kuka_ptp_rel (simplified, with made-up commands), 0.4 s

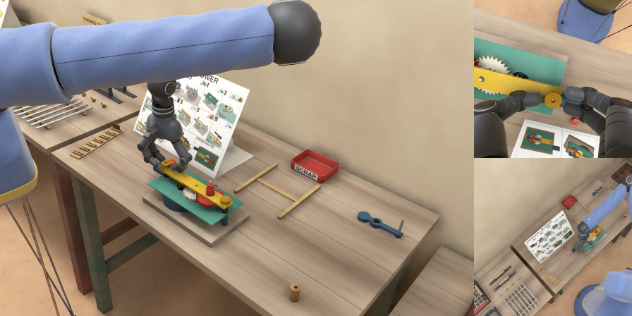R joints 99 33 -116 132 -70 -8 76, 526 -121 98, 0 0 -100, -34 94 0, 36, tips 0 -30 159, 15 28 160, -15 28 160. Torso joints 762. Base. Camera -59 -1086 889, 55 62 -56, 76 -65 4

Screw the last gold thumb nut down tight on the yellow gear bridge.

PTP_REL {A1 1.16, A2 -0.36, A3 -1.24, A4 0.01, A5 1.19, A6 0.49, A7 -40.81}
SET_torso({t1 -1.5})
